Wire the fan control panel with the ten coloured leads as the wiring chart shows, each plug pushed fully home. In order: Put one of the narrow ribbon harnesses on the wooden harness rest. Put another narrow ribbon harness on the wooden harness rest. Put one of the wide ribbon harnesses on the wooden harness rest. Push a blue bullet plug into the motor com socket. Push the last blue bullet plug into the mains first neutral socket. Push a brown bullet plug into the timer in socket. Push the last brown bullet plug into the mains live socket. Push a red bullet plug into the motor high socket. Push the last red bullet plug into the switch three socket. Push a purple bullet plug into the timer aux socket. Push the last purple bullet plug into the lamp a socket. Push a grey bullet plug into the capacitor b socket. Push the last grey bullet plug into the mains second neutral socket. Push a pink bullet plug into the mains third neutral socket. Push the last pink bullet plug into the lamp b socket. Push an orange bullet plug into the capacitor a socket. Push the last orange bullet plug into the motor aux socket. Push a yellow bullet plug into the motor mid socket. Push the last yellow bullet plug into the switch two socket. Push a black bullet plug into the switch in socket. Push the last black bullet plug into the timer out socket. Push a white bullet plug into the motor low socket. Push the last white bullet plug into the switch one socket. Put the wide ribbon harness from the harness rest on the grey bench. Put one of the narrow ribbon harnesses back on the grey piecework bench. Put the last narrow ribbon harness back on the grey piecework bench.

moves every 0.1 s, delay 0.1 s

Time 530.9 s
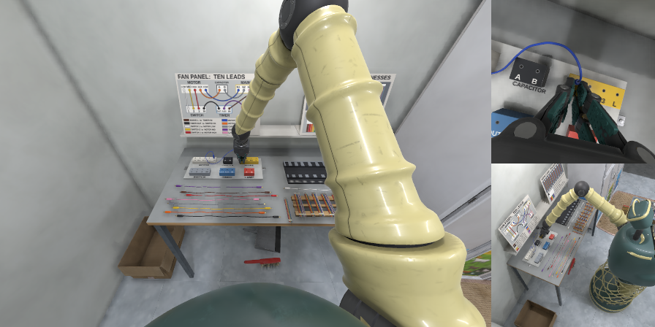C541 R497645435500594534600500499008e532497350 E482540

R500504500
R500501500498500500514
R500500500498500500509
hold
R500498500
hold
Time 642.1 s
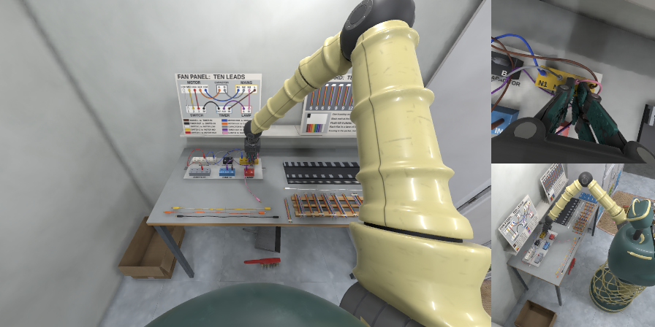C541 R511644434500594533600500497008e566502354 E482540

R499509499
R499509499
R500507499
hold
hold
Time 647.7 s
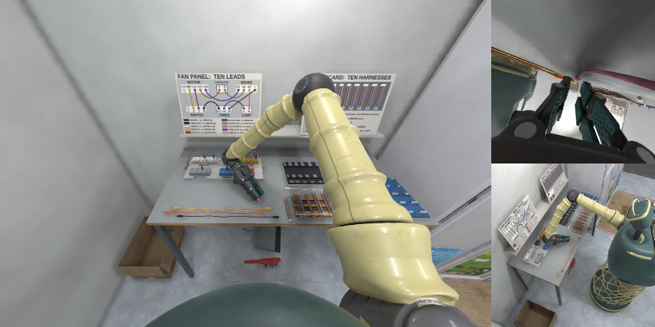C541 R515651372557538427579500562020e552540374 E482540

hold
R500501500500500500490
R500501500500500500490
R500501500501500500482
hold
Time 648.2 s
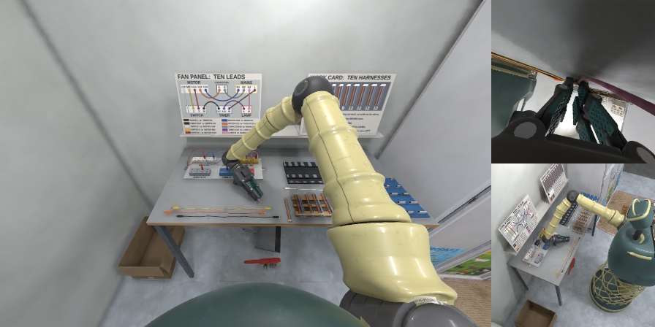C541 R515652372557537427579500562010e551541374 E482540

hold
hold
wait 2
R500496499
R499488499
R499472500
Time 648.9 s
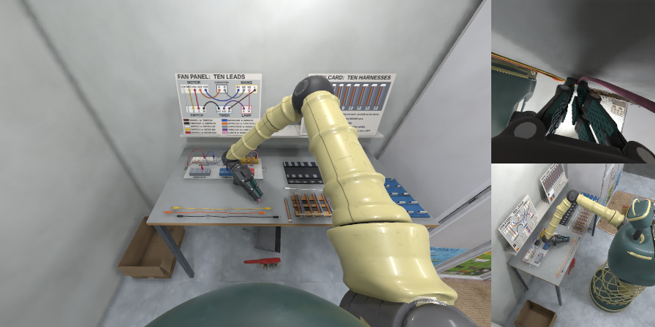C541 R515652372557537427579500562008e552540374 E482540

R500460502502501501500e513471490
R500460507508503503500e520466487
R499468512513505505500e521466485
R498476518519507507500e524466483
R497482522524509508500e528466481
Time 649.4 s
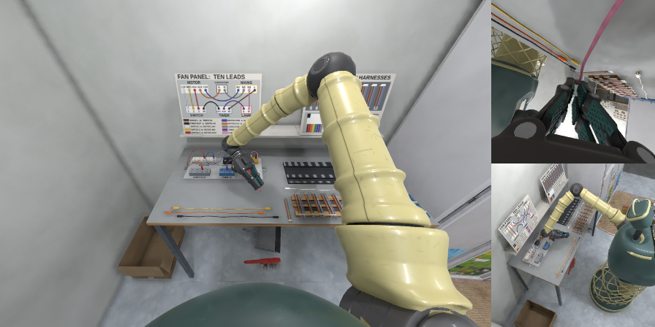C541 R515634375553548430581496558008e559525368 E482540

R498485523527510509500e530466478
R499486523528510510500e532466476
R498487523528510510500e531468475
R496487523528510510500e528470474
R496488523528510510500e525471473
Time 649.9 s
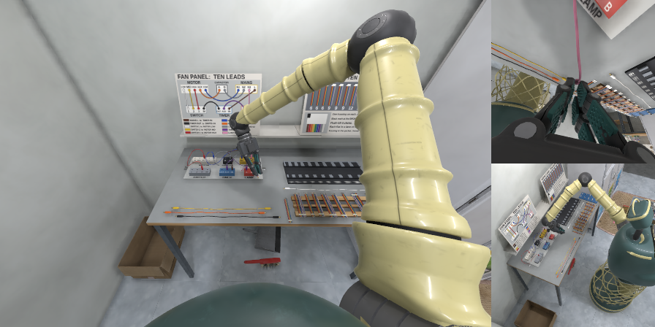C541 R514626388531584456592486537008e575507356 E482540

R496488523529510510500e522471472
R496489522529510510500e516472472
R496491522528510510500e508472472
R496494523527510509500e496472474
R495499522526509508500e481471477
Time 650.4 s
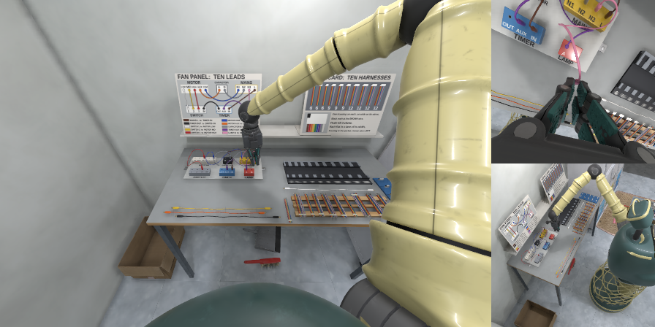C541 R512620401510600502599490512008e584492341 E482540

R496507518522507507500e469475484
R497514513516505505500e462482491
R499519507509503503500e466491499
R500519503504501501500e475499504
R501514500e486501504
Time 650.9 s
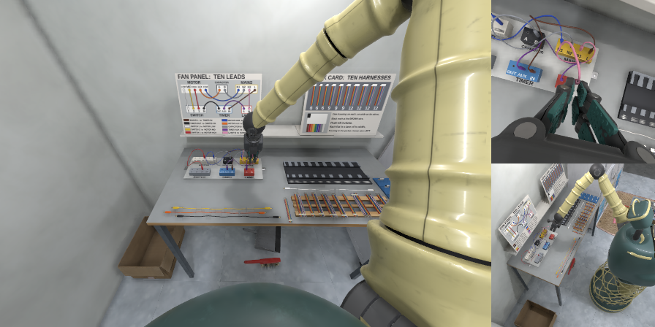C541 R511625409501594535600500498008e570481335 E482540

R500507499e493501502
Re497501501
R500501500
hold
hold
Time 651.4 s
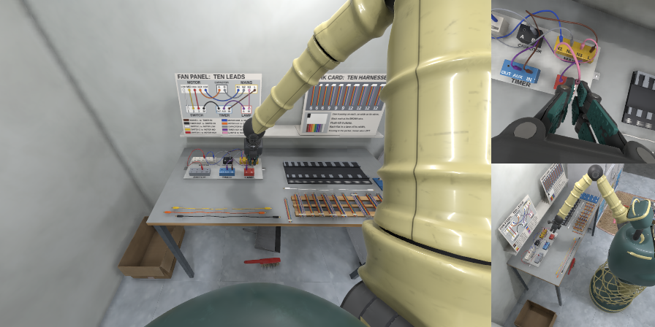C541 R511628409501593536600500498008e565482336 E482540

R500502499
R500506499
R499515499
R499523499e483508510
R499526499e481509511
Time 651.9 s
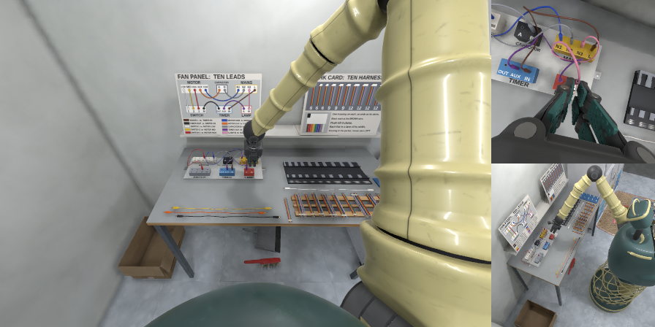C541 R510633409501593536600500498008e560484339 E482540

R499524498e480509510
R499517498e485506507
R499510499
R499507500
R500507500500500501500
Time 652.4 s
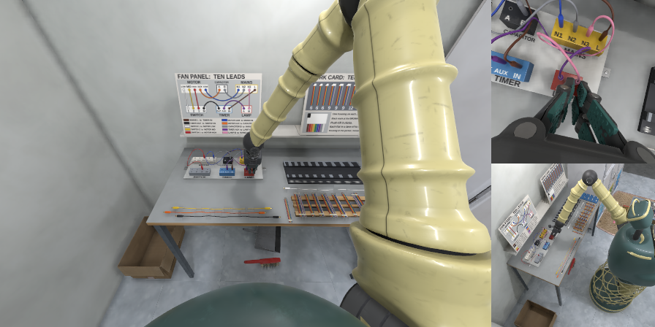C541 R510643409501593536600500498009e553487343 E482540

R500508500
R500510500500500500500
R500510500
R500508500
hold
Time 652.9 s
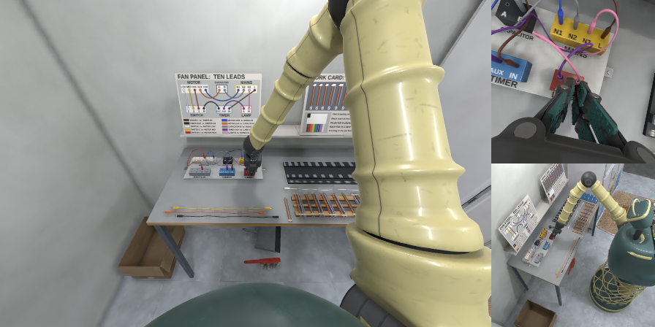C541 R510645409501593537600500498008e550488344 E482540

R500508500
hold
hold
R500505500
R500503500498500500515
R500501500498500500509
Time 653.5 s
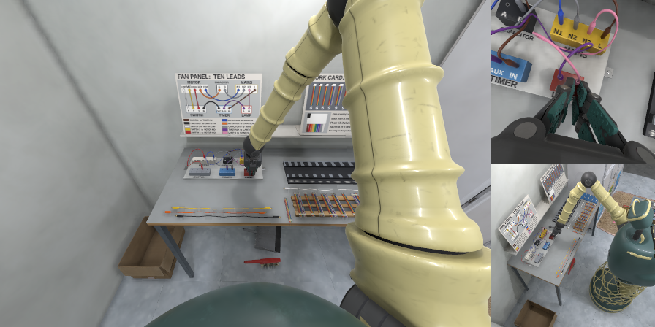C541 R510645409501593537600500497009e550487343 E482540

hold
R499499500
hold
hold
hold
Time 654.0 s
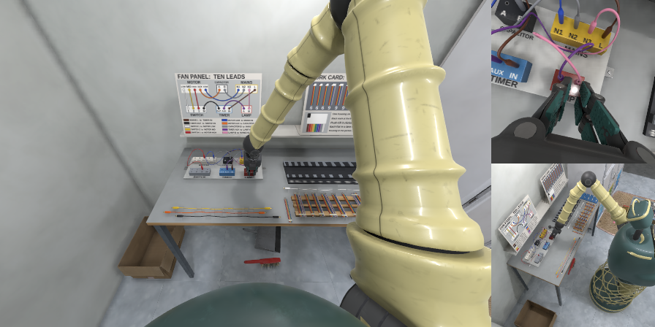C541 R510645409501593536600500498018e551488343 E482540

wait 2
R500493497
R500485494
R500472490e518484484
R499462488e527480478
R500454488e533478474
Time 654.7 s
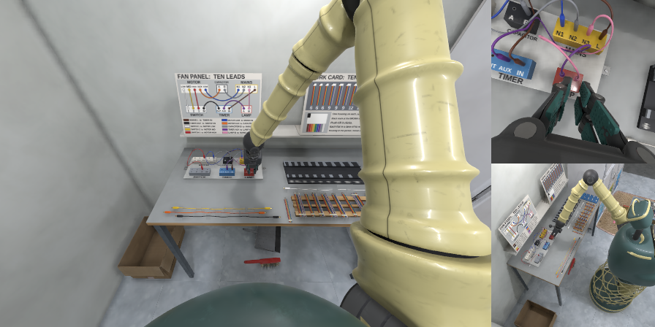C541 R510639406501593536600500498018e555484339 E482540

R501450488e538480472
R501449488499499499500e541483472
R502452486497497497500e540489476
R502468483492493493500
R503486479488489489500
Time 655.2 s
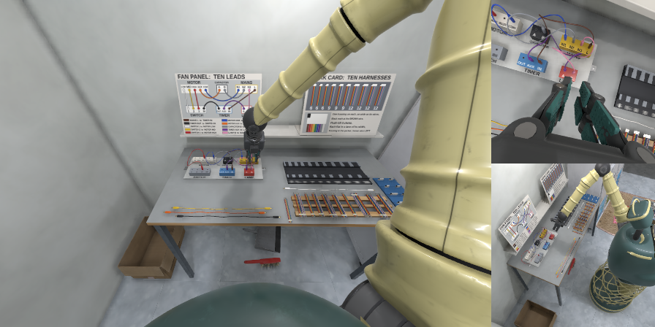C541 R511613400501594535600498500018e575474324 E482540

R504501478485486485500
R505509476482484482500e494514519
R505512475481483481500e486515523
R505513476481482481500e479514523
R504514476481482481500e471513523
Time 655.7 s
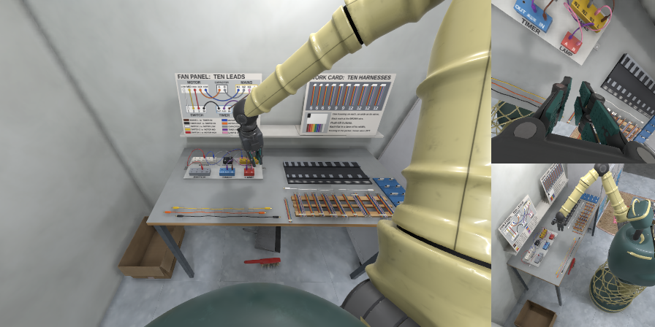C541 R513613386525597508591474533018e575480332 E482540

R503515477481482481522e465514522
R503515477481482481500e462514521
R504514476481482481500e460515520
R503514476481482481500e457516519
R502515476481482481500e455519519
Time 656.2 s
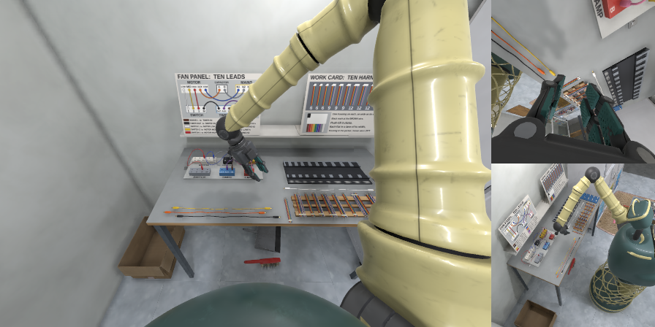C541 R515620374554584491565466568040e560486341 E482540

R502516476481482481500e453521518
R501517476481482481500e451524516
R501518476482483481500e450527515
R500519477482483481500e451529514
R500522479483484483500e453532514
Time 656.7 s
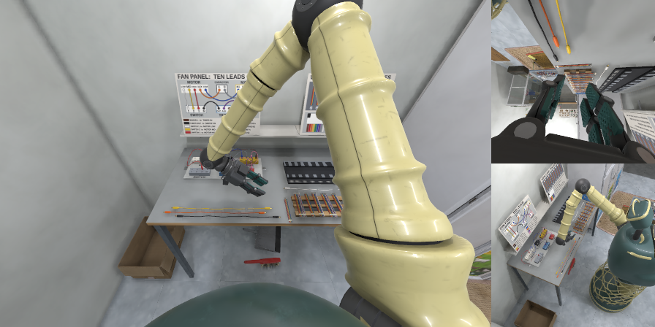C541 R516629360585552490523482596040e529501352 E482540

R499525482486486486500e458534512
R500523487490490490500e469529510
R500519491494495494500
R500513496498498498500
R500507499
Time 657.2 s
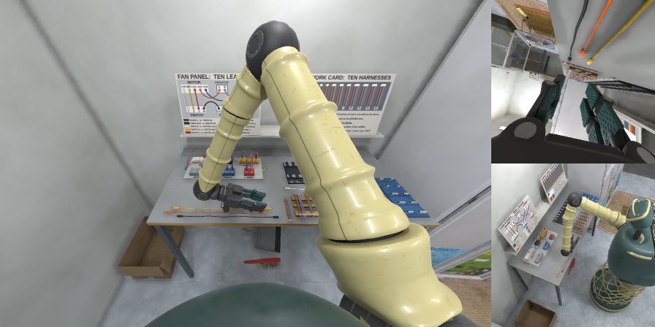C541 R516641352595532498502500600040e514515357 E482540

hold
R500500500500500500500
hold
hold
R500503500500500500476
R501508500
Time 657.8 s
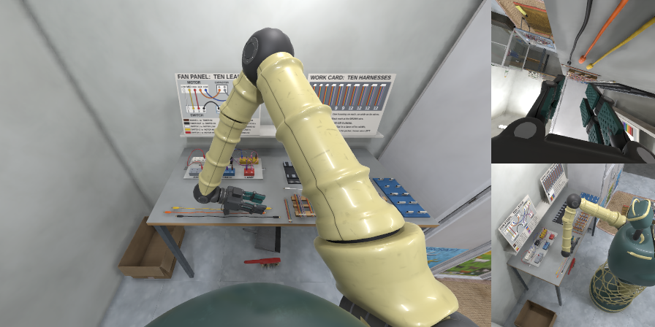C541 R516642352595532499502500600040e514515357 E482540

R501515501500501500500
R501520501e498518509
R501519500
R501515500
R500509500
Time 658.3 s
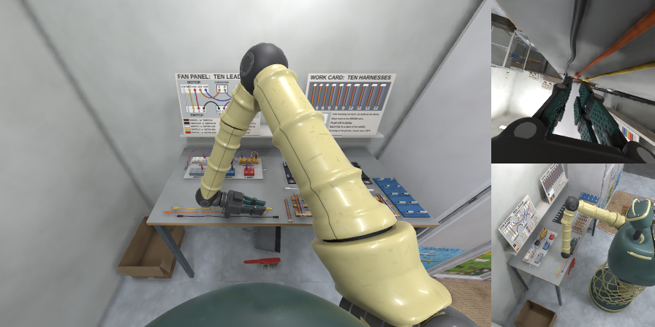C541 R517650352595532498503500600016e512522360 E482540

R499504500
R500503500499500501500
R500503500499500501484
hold
hold
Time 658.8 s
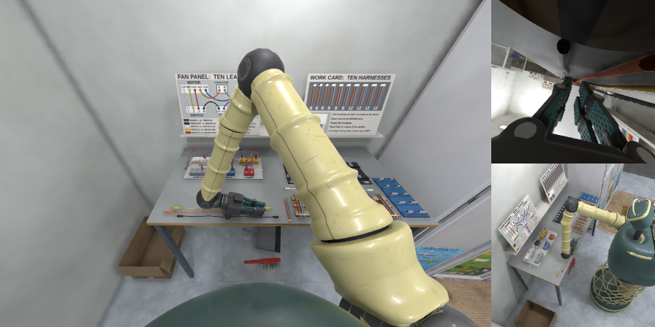C541 R517652353595532498503499600016e511524361 E482540

hold
hold
hold
R500497500
R499489500
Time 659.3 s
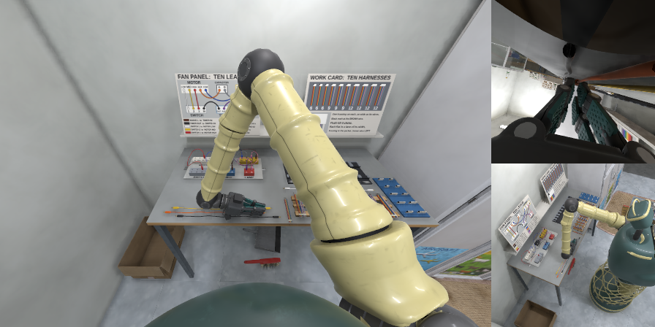C541 R517652353595532497503500600008e511524361 E482540

R499473501501501501500e513477493
R499460504502502502500e520467489
R495461511504505504500e522464487
R490469519508508507500e523471489
R484479530512512511500e526478493
